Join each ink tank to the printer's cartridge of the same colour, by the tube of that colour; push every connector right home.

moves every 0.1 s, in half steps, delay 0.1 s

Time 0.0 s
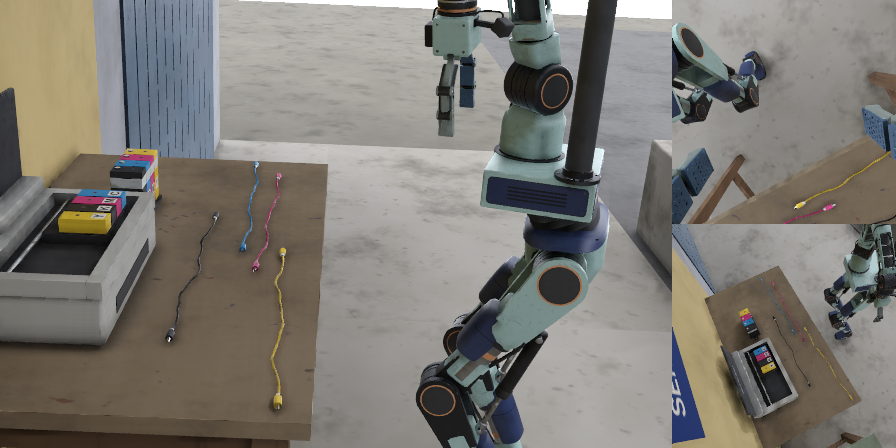C522 R555597619509599507465509407138e585515694

hold
B501502503
B504508512
B507516525
B510523537
B513528545
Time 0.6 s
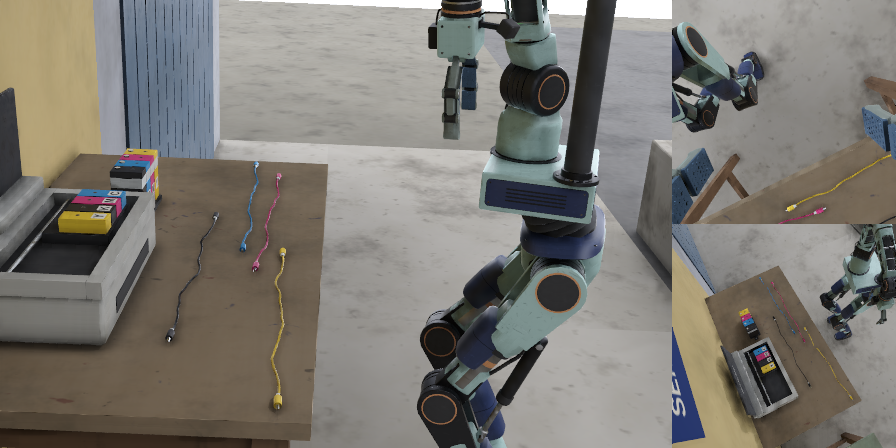C522 R556597612509599507470509405138e583515690

B514532550
B514533552
B514532551
B513529547
B511525540
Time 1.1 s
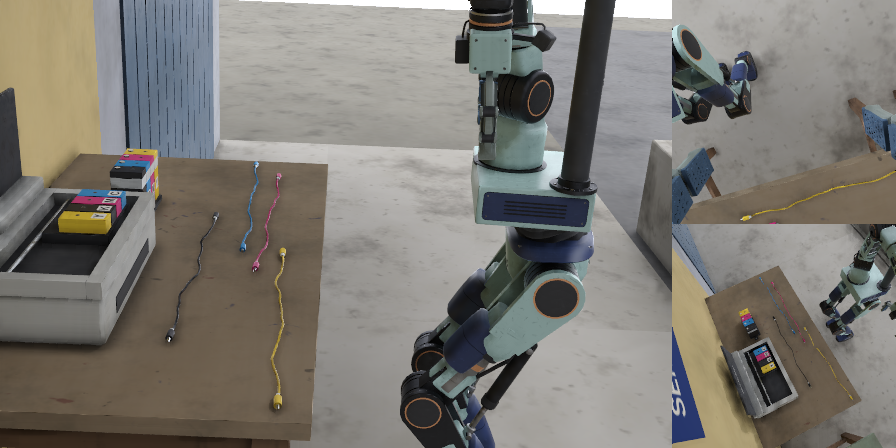C522 R564597588507599509488509401138e575515670

B508519530
B505511518
hold
hold
hold
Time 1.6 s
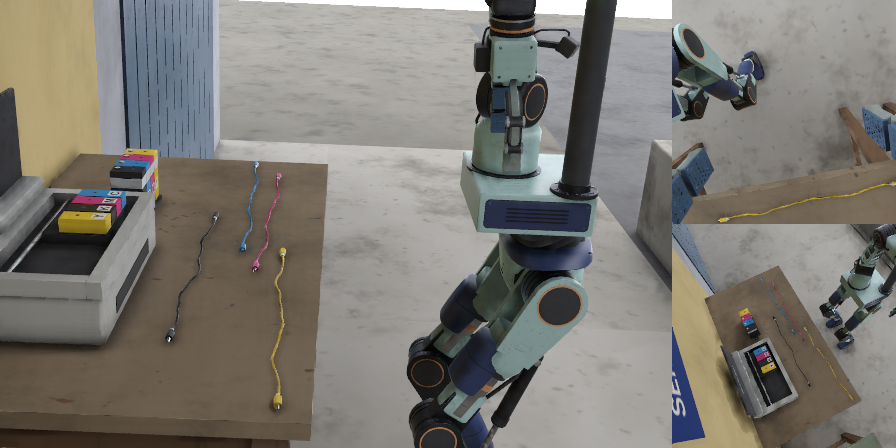C522 R568597579507599509496510401138e573515659

hold
hold
hold
R478506501498506498460
R452512505494512496460
R428516509492518493460
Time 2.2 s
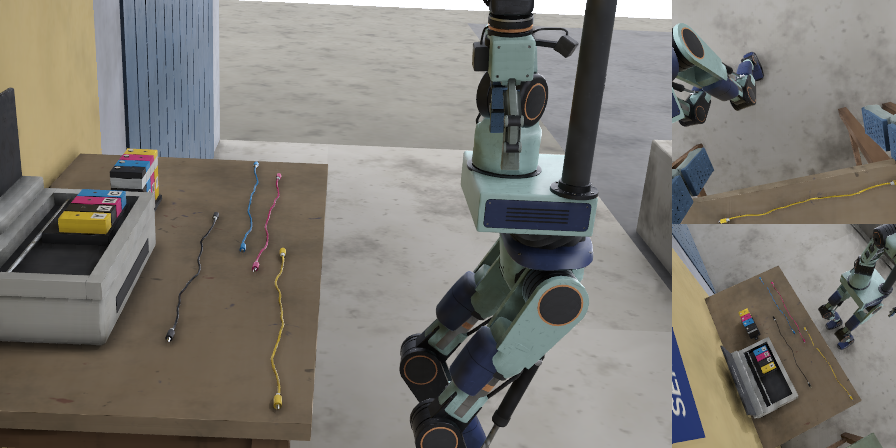C522 R567597580507599508494509401136e573515660

R415518512490522493460
R409522512490524493460
R408522510490524493460
R410522510489524491460
R410520510487524491465
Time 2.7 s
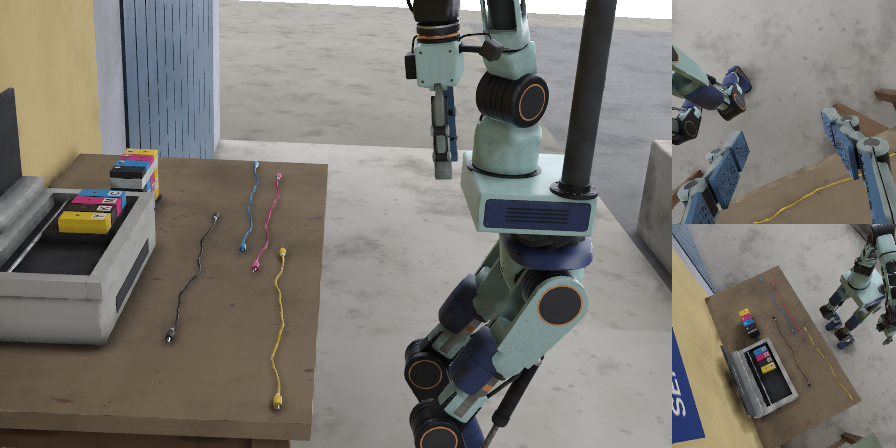C522 R544602582515599497475501403069e567516663

R409520512488524493500
R407522512490524493500
R406524510490524493500
R406524510490526493500
R408522510488526495500
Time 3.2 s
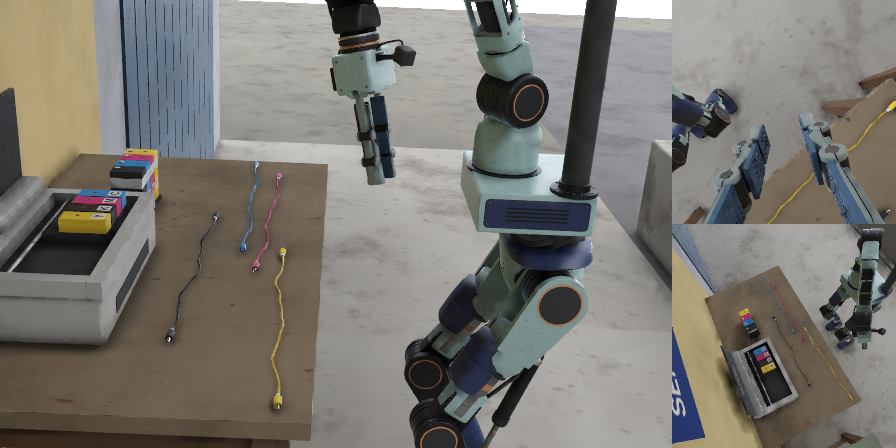C522 R519608585521596483453495412034e556519665

R407522512488524495500
R408520510490524493500
R408518510490524493500
R408520510488524493500
R415518512488524493500
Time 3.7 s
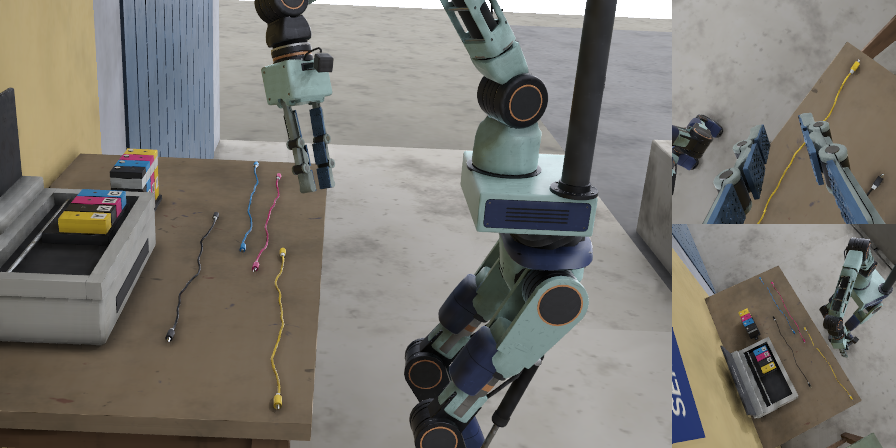C522 R494614588522592468434490426034e542526666

R429516511492520495500
R450512505494514496500
R476506502
R492502501
hold
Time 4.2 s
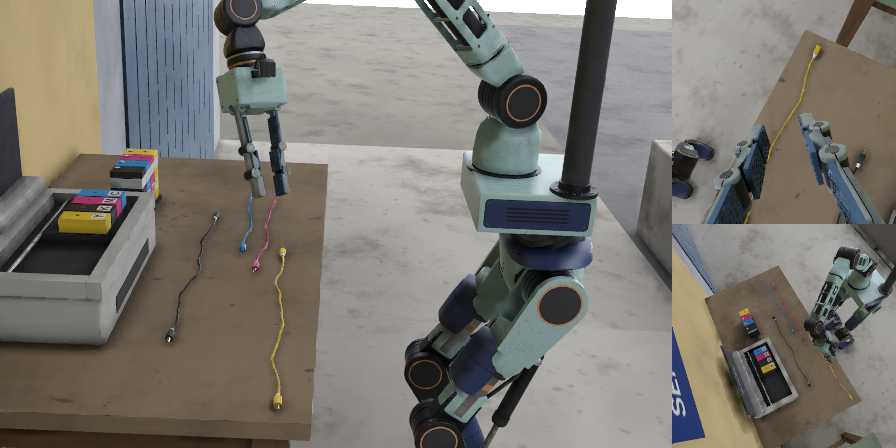C522 R477617590522588458423489437034e533533667

hold
R486516501496508498500
R472534500494516494500
R456554499490522493500
R445564493487526491500
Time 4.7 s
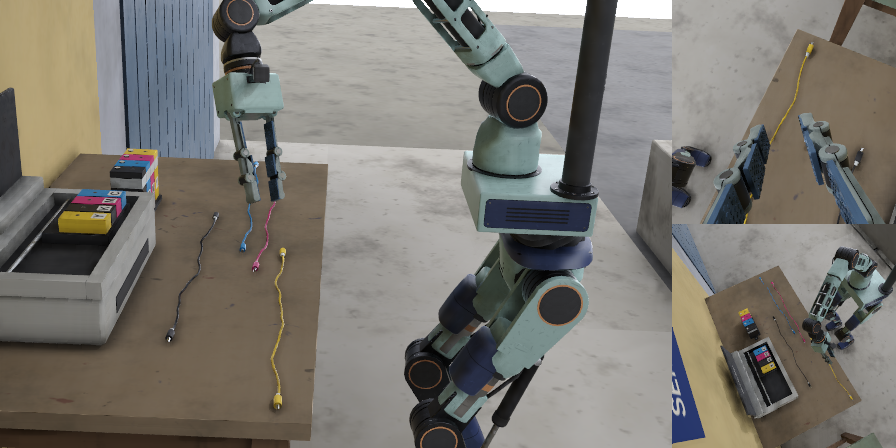C522 R475621590520587455419489442034e530535668

R441572494487530491500
R439572494485532491500
R441570494485532491500
R442568496485530491500e455554521
R443570494485530491500
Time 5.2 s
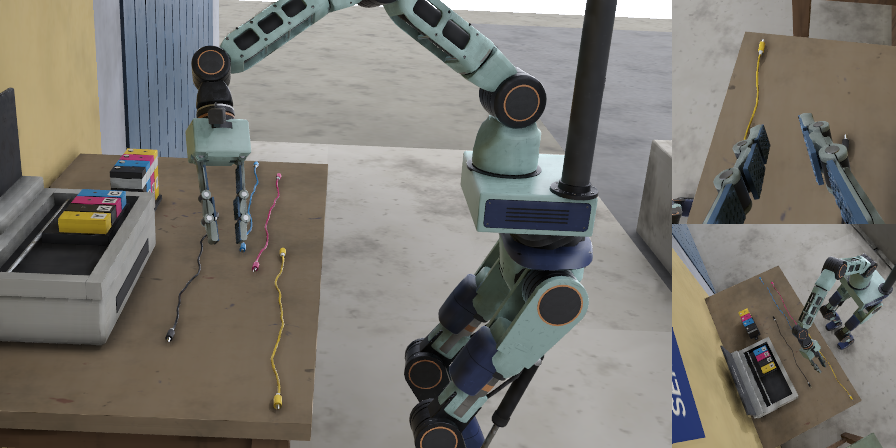C522 R459639588514579440406492467034e518548670

R441570494485532491500
R443570494488532493500
R446566495488530493500
R458554495488524493500
R468538496492518497500
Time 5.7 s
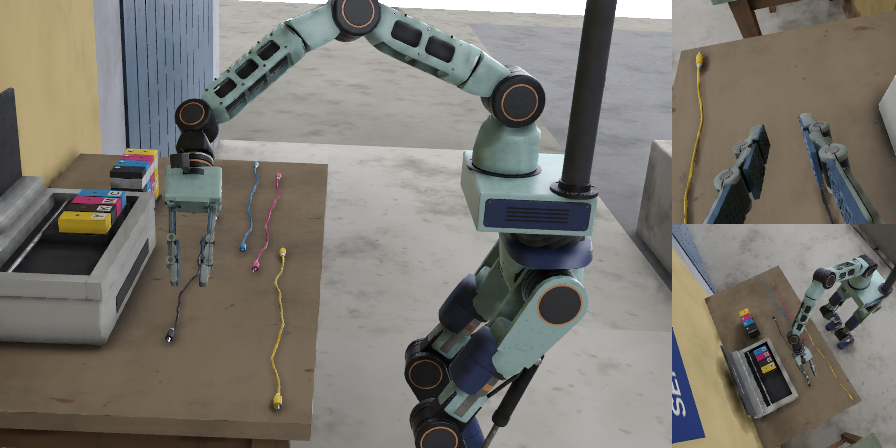C522 R444658587503570429400498494034e508564674

R484518497496510500500
R496504498
hold
hold
R500506496500500500487
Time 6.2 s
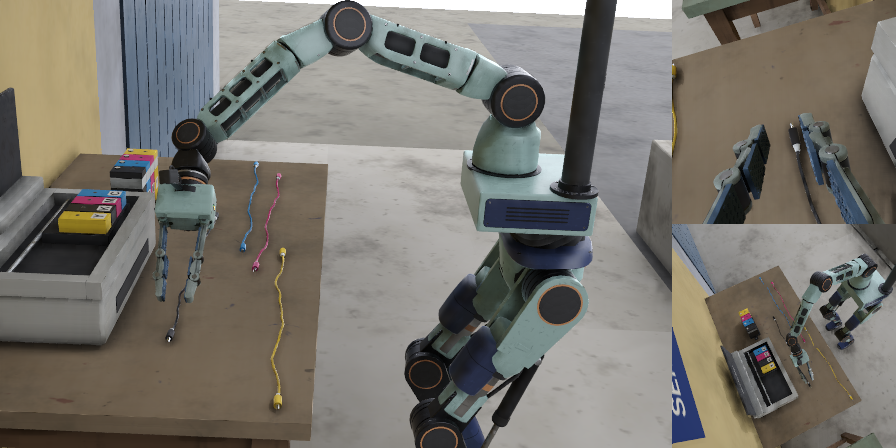C522 R439663586498567426400500503034e506569675

R497516492
R495528488
R495534486
R495536486500500500500
R497536486
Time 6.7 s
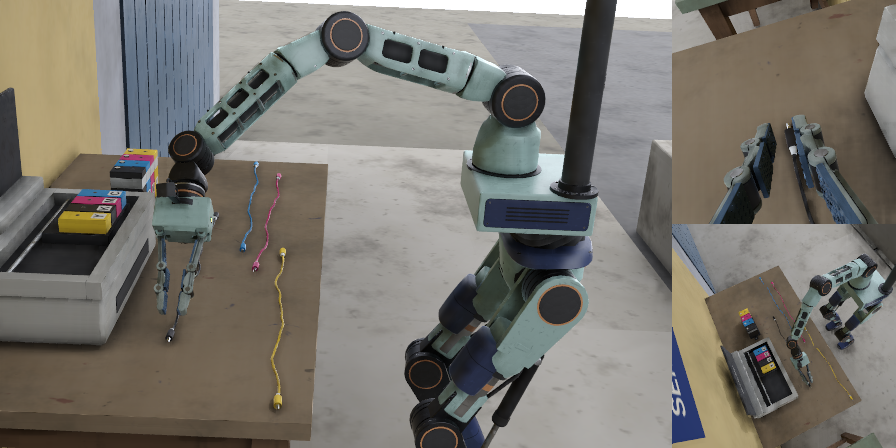C522 R438669584498567426400500502021e504574673

R497526488
R497516492
R498508498
hold
hold
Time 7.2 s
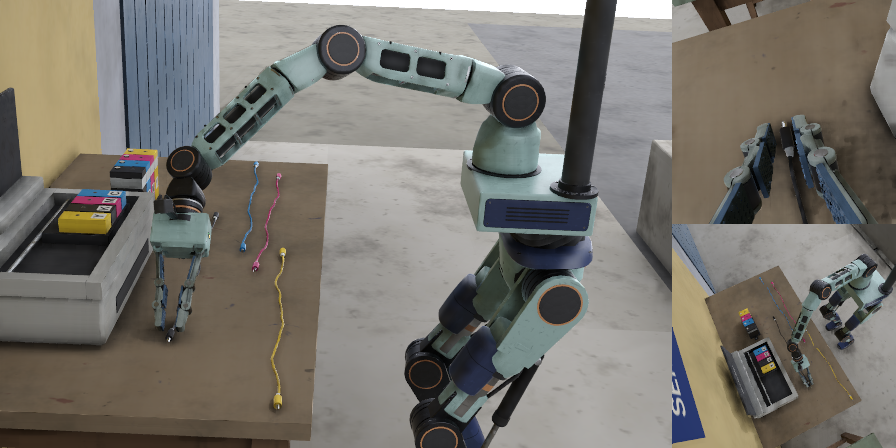C522 R438674582498567426400500502021e503580671

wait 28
R500502500
hold
R500504498
R500504498
R500506500
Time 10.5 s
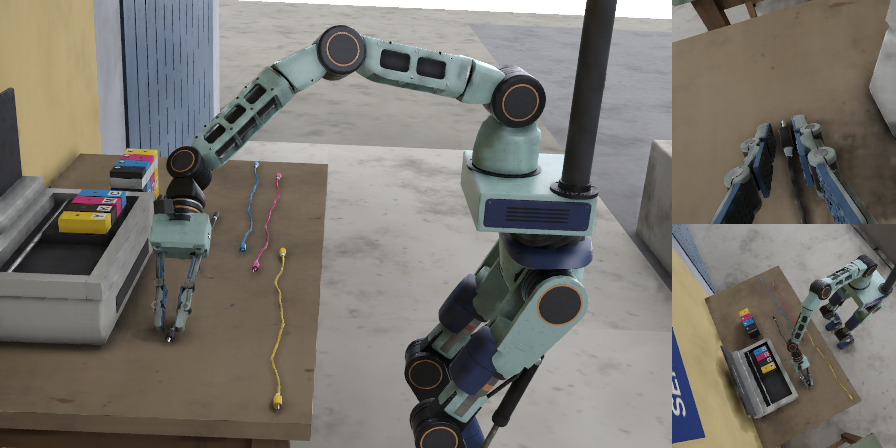C522 R438675582498567426400500502021e503580671

R498504502
R498504502
R500504502
R502506500
hold
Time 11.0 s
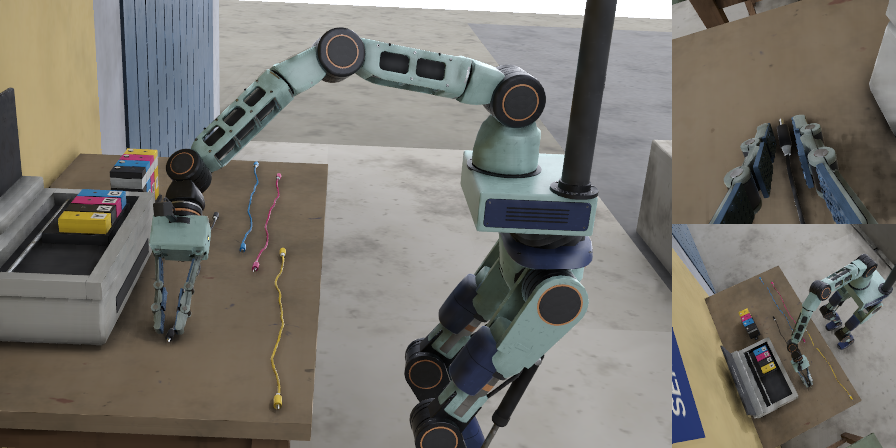C522 R437676582498567426400500502021e503581671

R500504498
R498504498
R500506500
R500506500
hold
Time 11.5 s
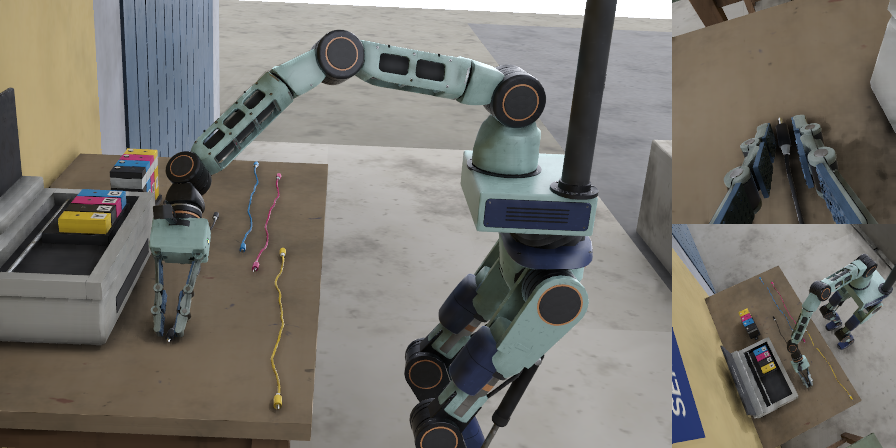C522 R437677582498567426400500502021e503582670

R500500500
hold
hold
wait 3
R502500504
R504500506500500500479
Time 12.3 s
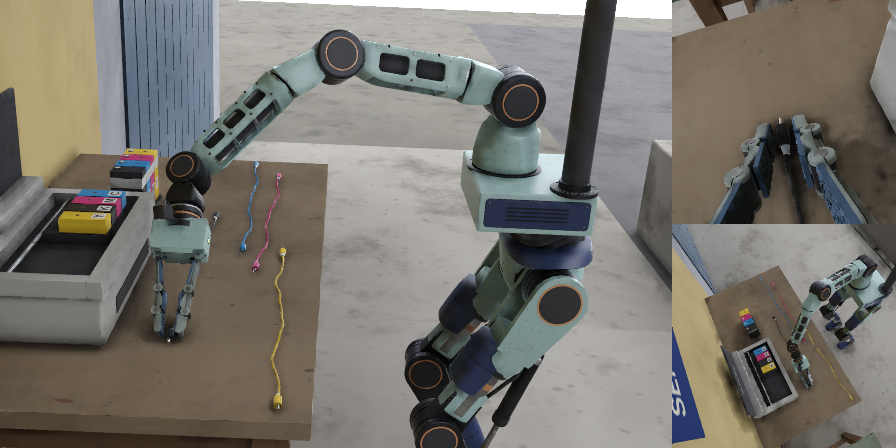C522 R437677582498567426400500502021e503582670

hold
hold
hold
hold
hold
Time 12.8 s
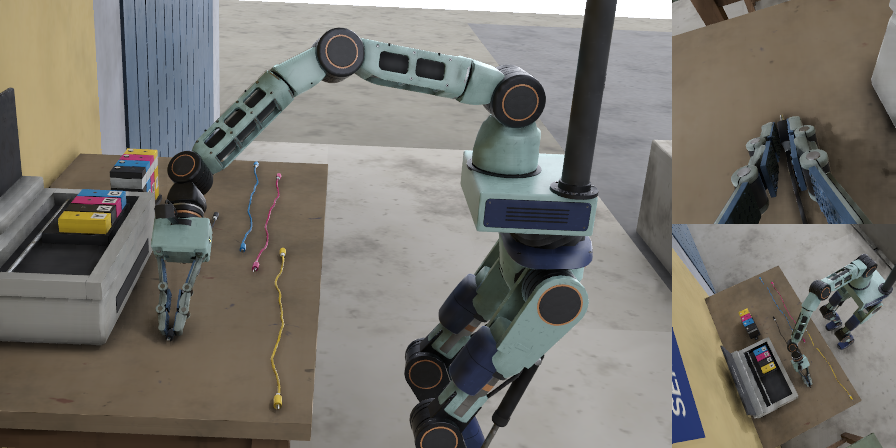C522 R438677582498567426400500502011e503581671

hold
hold
R500476504504496504500
R499452510508492507500
R497430516513488511500
R497426520515484513500
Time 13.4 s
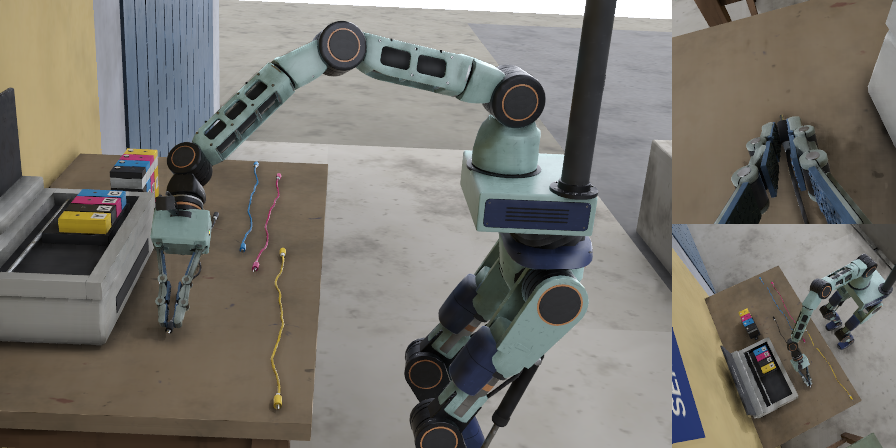C522 R438672583498569428400497500011e504577671

R496434524517482517500
R496446524519480519500
R494456524521480517500
R492460525521482517500
R490462527519482519500
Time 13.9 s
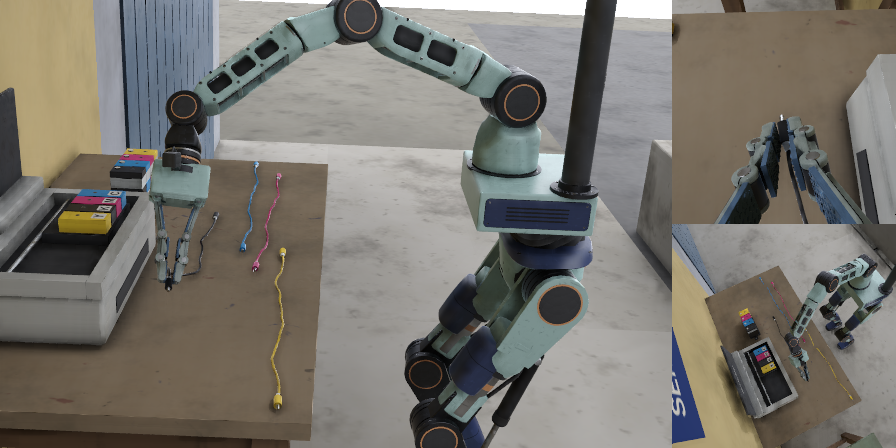C522 R437656590498580440403483482011e510562667

R488464527519480519500
R486466529519480519500
R488468527519480519500
R488470529519482519500
R484472529519482519500
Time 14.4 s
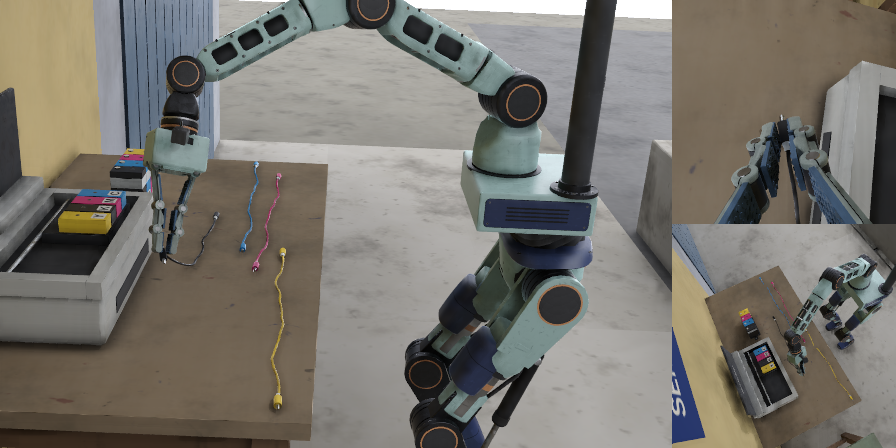C522 R434646597492589454412472461011e515555664

R482476529519482519500
R482478529521480519500
R482480531521480519500
R480480531519482519500
R480486535519482519500
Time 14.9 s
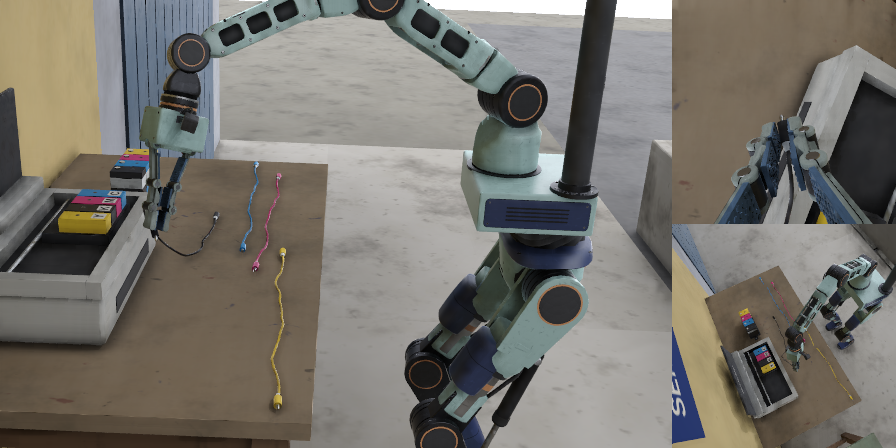C522 R429640605483594469427467440011e519550661

R478488535519482519500
R480490535519482519500
R480494533519480519500
R480494533519480519500
R478496535519482519500
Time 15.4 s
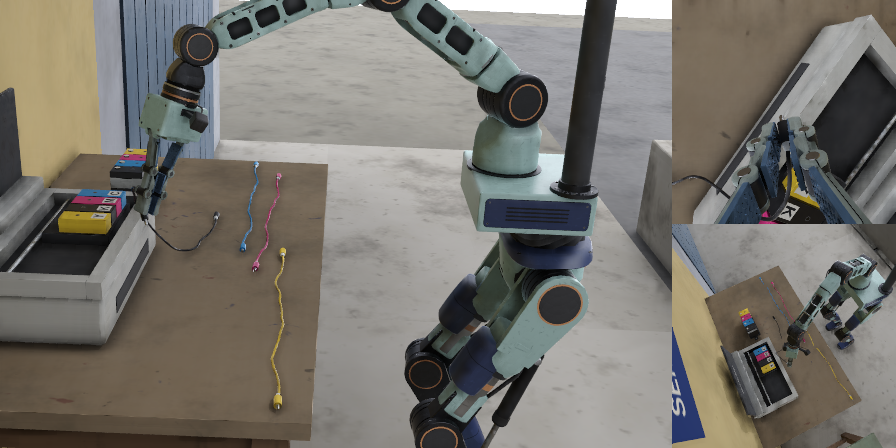C522 R424637615471594482445468423011e522546661

R474496538519482519500
R470494538519482521500
R470496538519482521500
R470498536521482519500
R468500538521480519500
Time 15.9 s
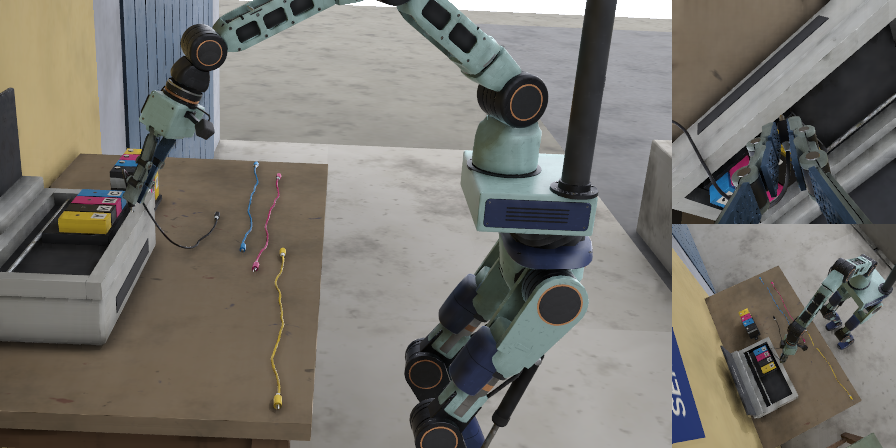C522 R417636625456590492465475410011e525543660

R467500540519480519500
R465496542517482519500
R465496542519482519500
R463498540519482521500
R465500540519482519500
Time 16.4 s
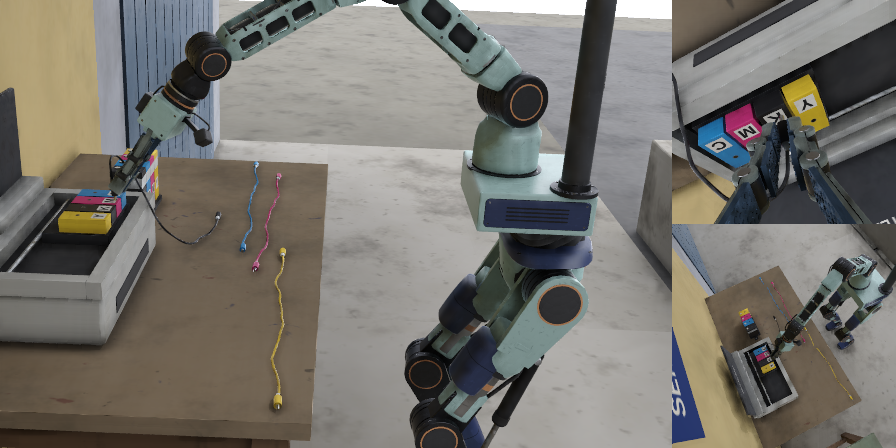C522 R408636636442582499486488402011e525543661

R470498532515486515500
R479500523511490509500
R489500511506494506500
R496500504
hold
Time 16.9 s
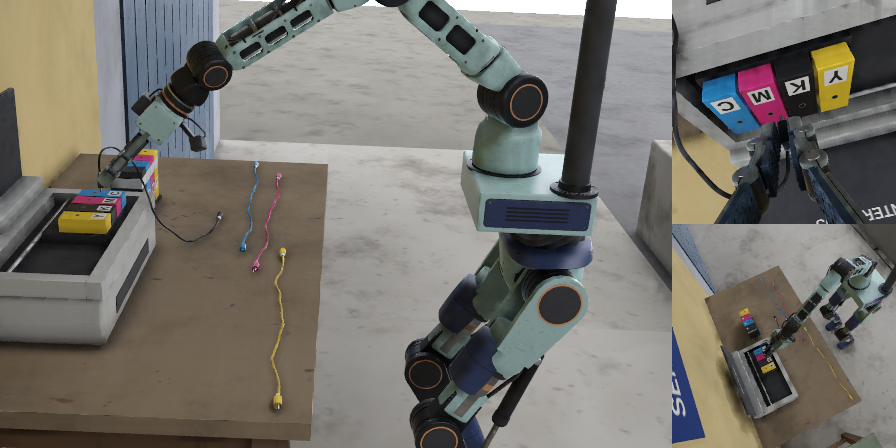C522 R401636644433574501498499400011e524543661

hold
hold
hold
hold
hold
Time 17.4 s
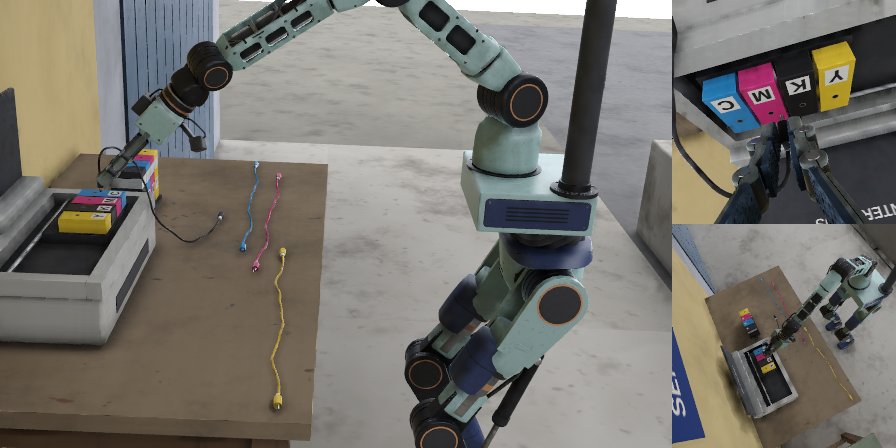C522 R401636644433574501498500400011e524543661

hold
hold
hold
hold
R496504496
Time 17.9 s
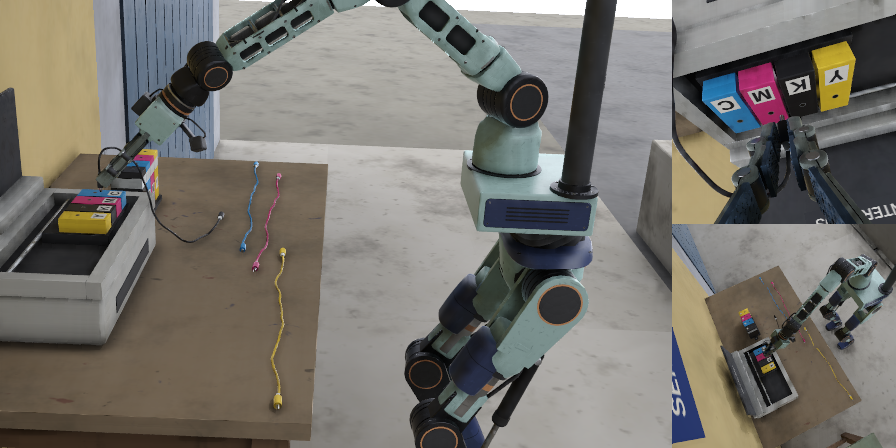C522 R401636644433574501498499400011e524543661

R490506493
R483510487
R481510483
R479512481
R479510481
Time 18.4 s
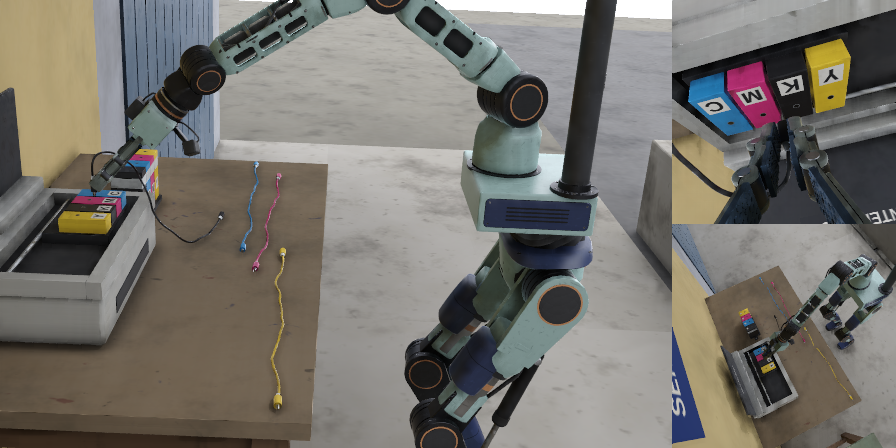C522 R398637642433574501498500400011e521547660

R483508485
R487504489
hold
hold
hold
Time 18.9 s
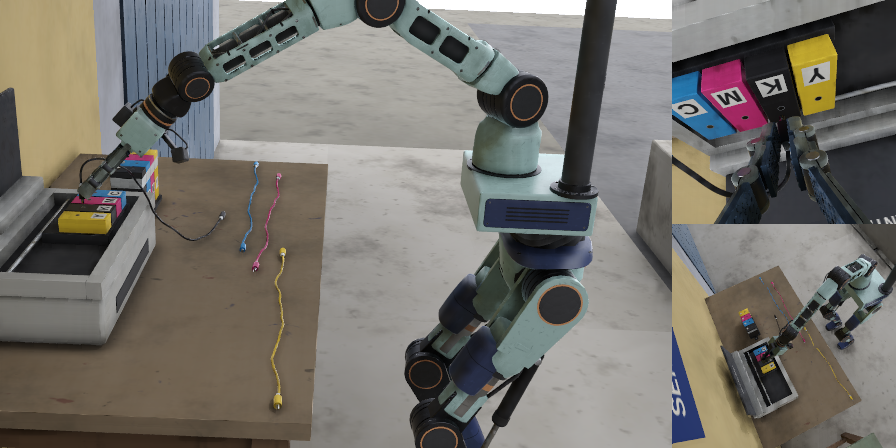C522 R394639638433574501498500400011e518552658

R500500500
hold
hold
R500502500
R502504498
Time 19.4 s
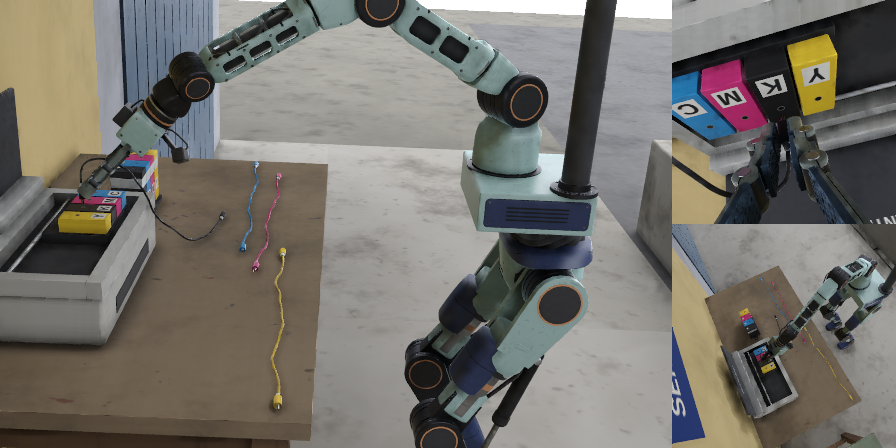C522 R394639638433574501498499400011e518552658

R502506498
R500506500
R500506500
R500504500
R500506500
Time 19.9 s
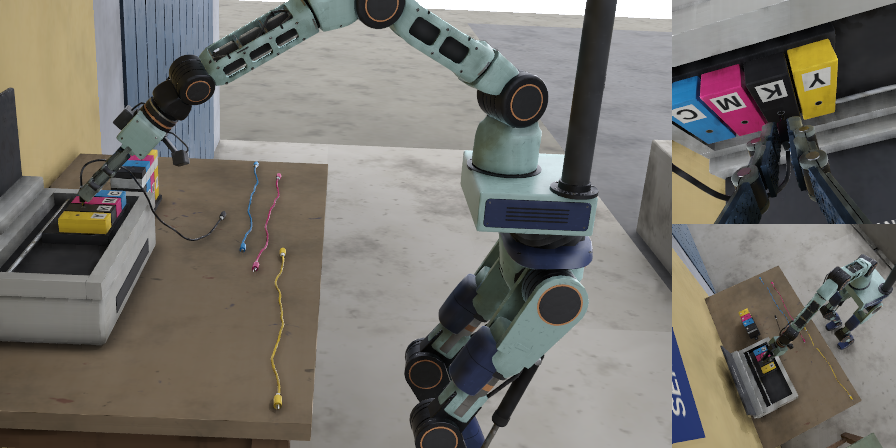C522 R394641638433574501498500400011e518552658

R500506500
R500506500
R500506500
R500506500
R500508500
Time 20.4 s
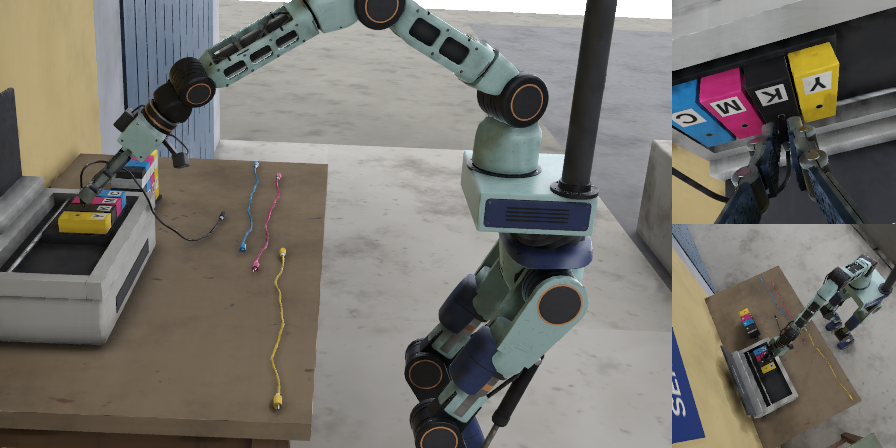C522 R394642638433574501498499400011e518553658

R500510500
R500510500
R500512500
R500500500
hold
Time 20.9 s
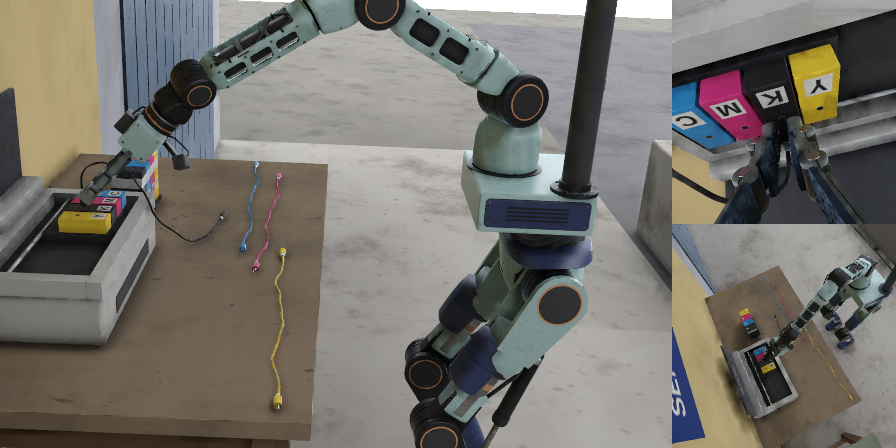C522 R394642638432574501498499400011e518553657

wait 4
R500500500
R500502500
hold
R500504500
hold
R498506500
hold
R498508500
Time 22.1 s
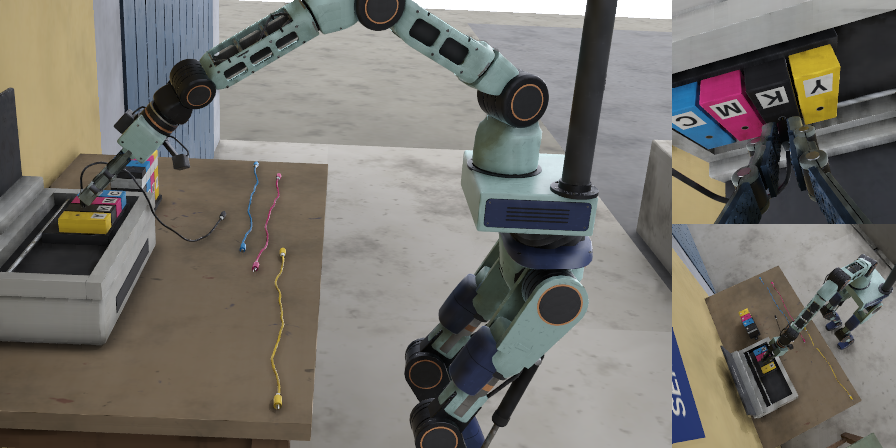C522 R394642638433574501498499400011e518553657

hold
R498510500
R498512500
R500514500
hold
R498514500
R498514500
R498516500
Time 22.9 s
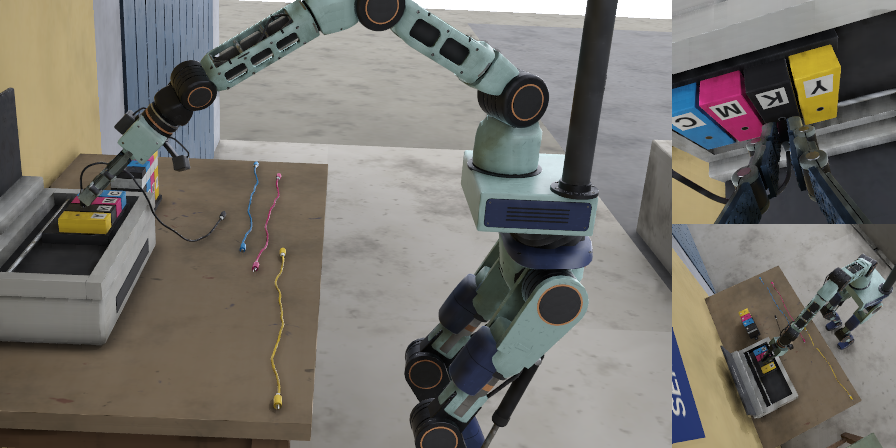C522 R394642638432573501498499400011e518553657

R500518500
hold
R500518500
R500518500
hold
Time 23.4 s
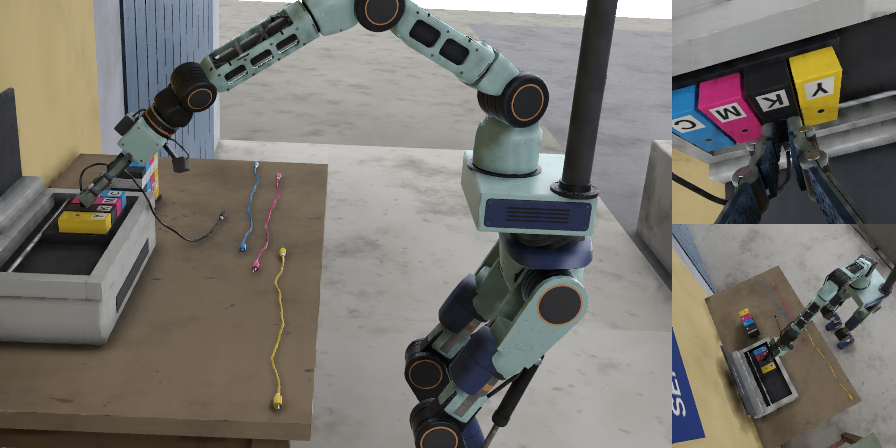C522 R394643638432573501498499400011e518554657

R500516502
hold
R500518500
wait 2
R500516500
R500514500
R500510500
R502506500
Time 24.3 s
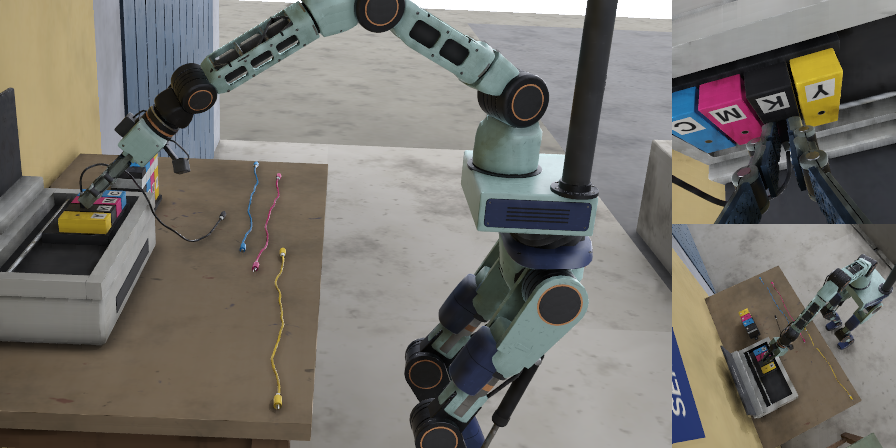C522 R394644638432573501498499400011e518554657

R502504500
R502502500
hold
R502500500
R502498502
R502496502
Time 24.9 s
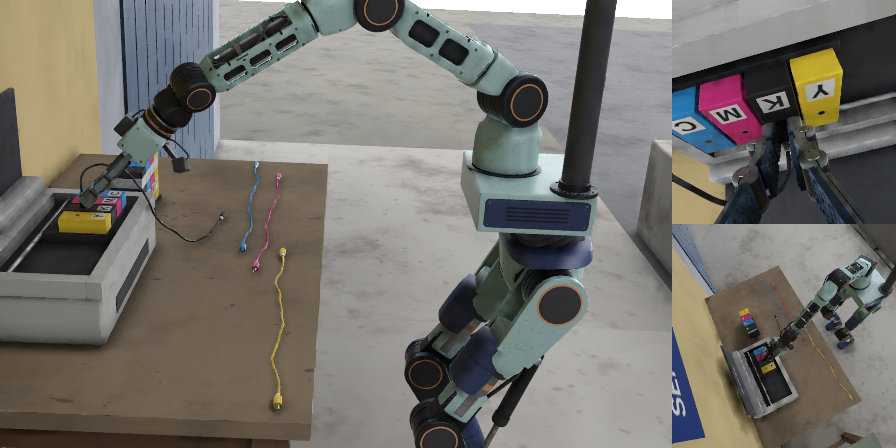C522 R394644638433574501498499400011e518554657

hold
R502494500
hold
hold
hold
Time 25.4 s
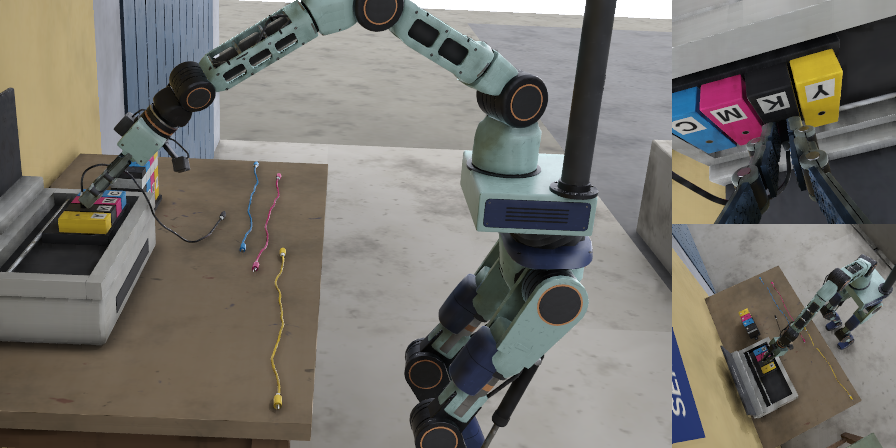C522 R394644638433574501498499400011e518553657

hold
hold
hold
R500498500
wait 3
R502498500500500500515
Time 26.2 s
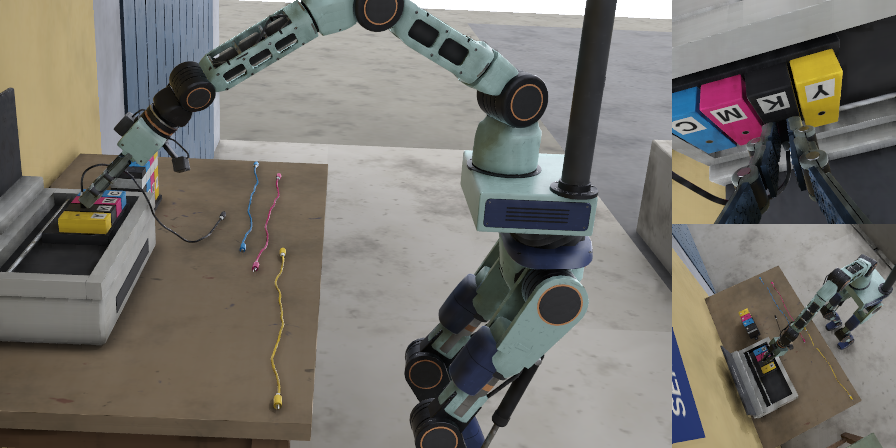C522 R394644638433574501498500400011e518554657

R502498500500500500513
R500500500
hold
hold
hold
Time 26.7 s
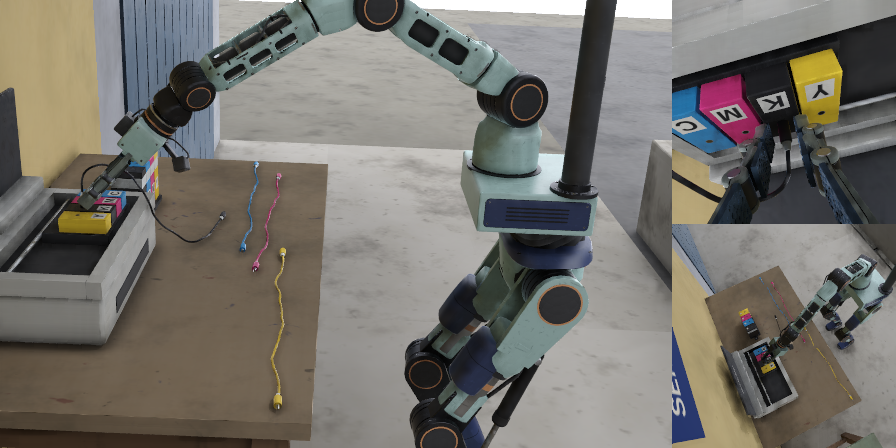C522 R394643638433574501498500400024e518554657

R516478499
R532456498
R546438499
R550438501
R548442505507494492500
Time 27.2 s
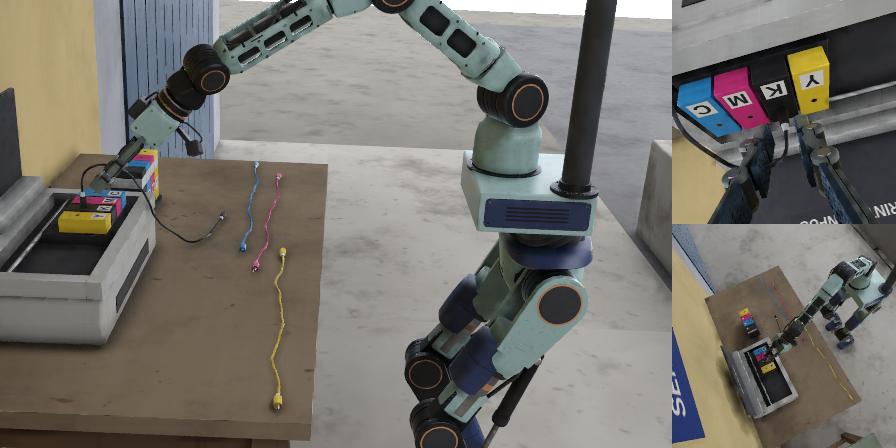C522 R401634638433574501498499400024e524545657

R547450509515486485500
R543456515519482481500
R545460519519482479500
R545460519519480479500
R543464521519480479500
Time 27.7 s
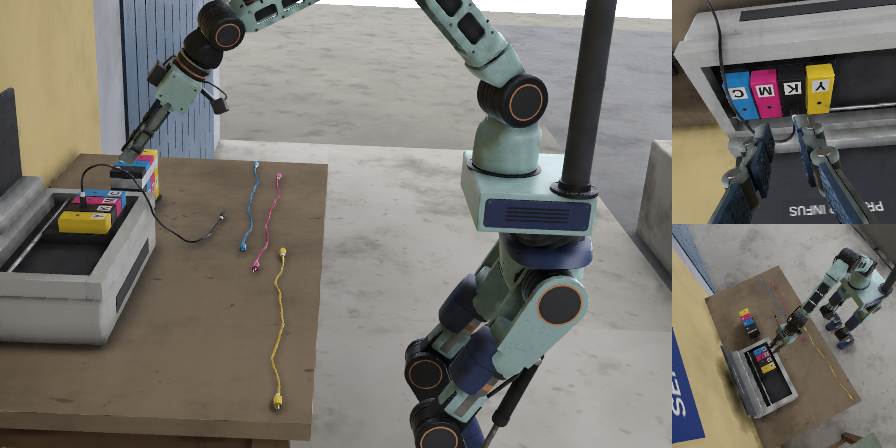C522 R414621641443582503513512402024e532534664

R540470525519482479500
R534476528519482479500
R528484530519480479500
R522490535521480479500
R520496537521482479500
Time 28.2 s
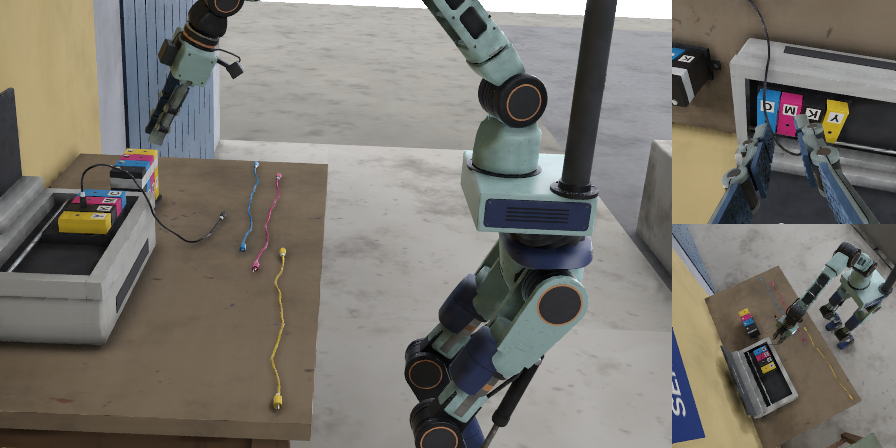C522 R424614649458590509534525409024e534531670

R517500539519482481500
R513500541519482481500
R513500541519482481500
R515502541519482481500
R515502541519482481500
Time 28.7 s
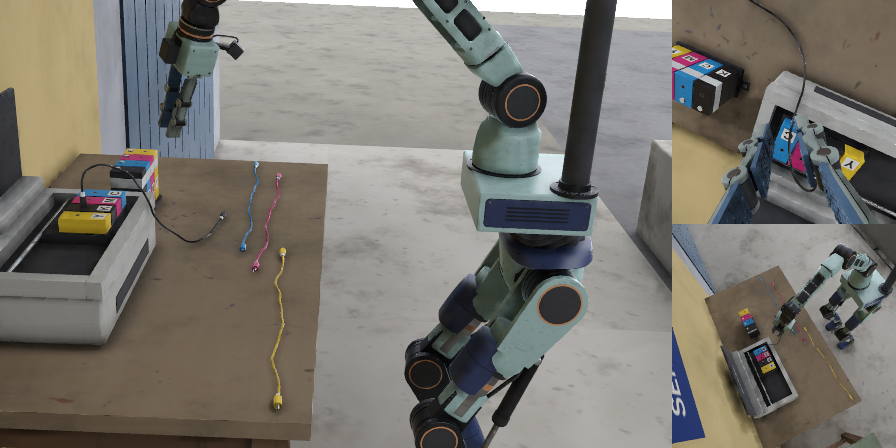C522 R428613660473594520554532422024e530534671

R515500543519482481500
R515502543521480481500
R517502545519480481500
R517504547519482481500
R517508551519482481500
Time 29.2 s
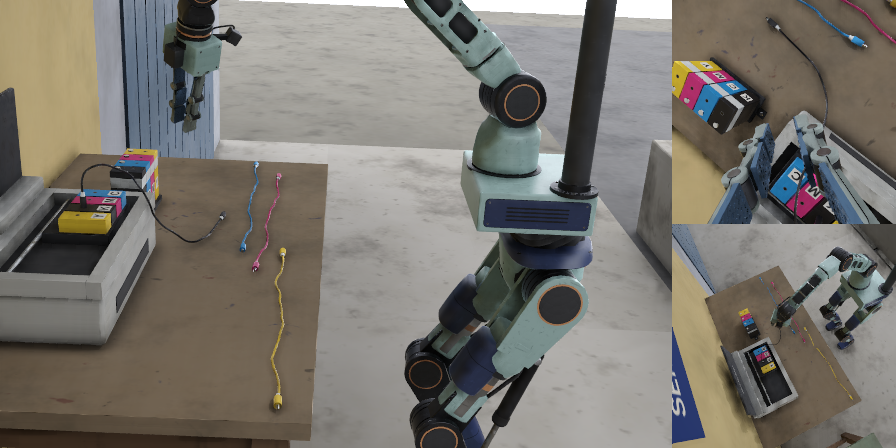C522 R433613672485594532572533439024e527537672

R515510551521482481500
R517510551521482481500
R517510549519482481500
R517512551519482481500
R517512551519480481500
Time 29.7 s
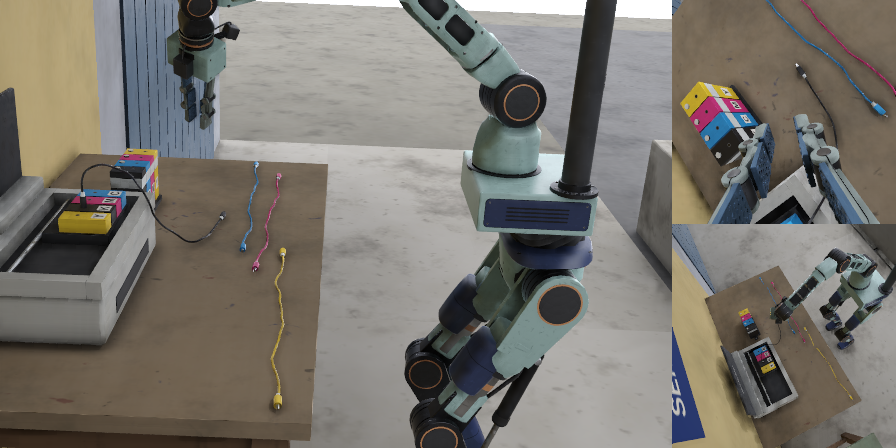C522 R437616686495588547587527459024e525539673

R519516553519482481500
R517516553519482483500
R513514543515486485500
R508510530511490489500
R505506514
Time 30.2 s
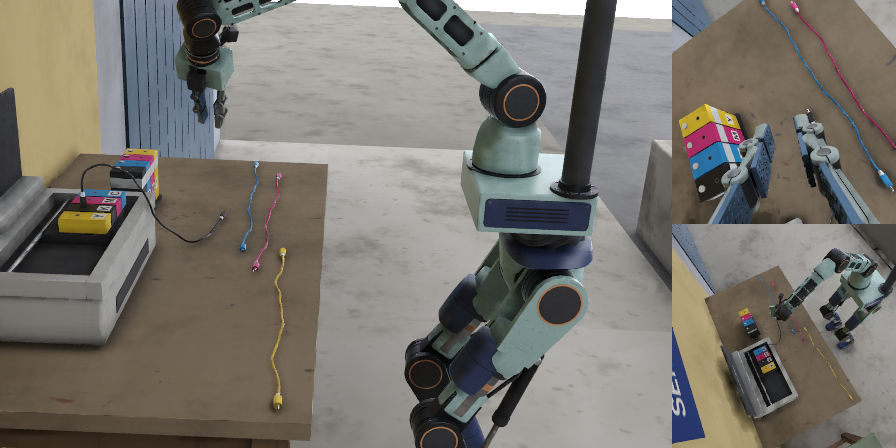C522 R441619699500580559596518477024e524540674

R502502504
R500498500500500500500
hold
R500504502
R503518508502498498500
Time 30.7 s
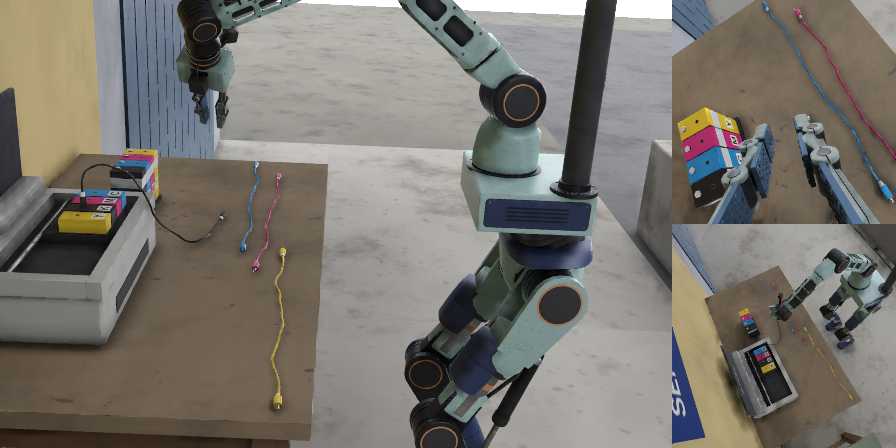C522 R442620700500579561596517478024e524540674

R503536516506498494500
R503554522507496492500
R504570526509496489500
R508576528509496489500
R506578524509494489500
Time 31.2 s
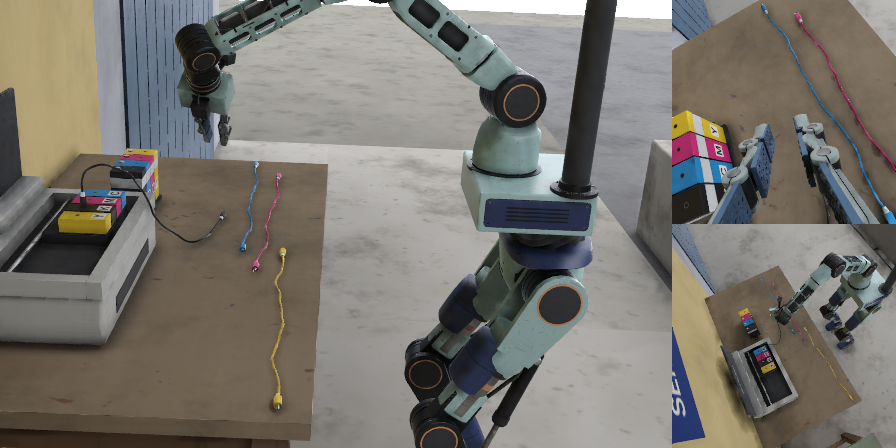C522 R443633705504575565598511482024e520545673

R506578524509494489500
R504580524509494489500
R503578522509494489500
R503578516509494491500
R503580514506496494500
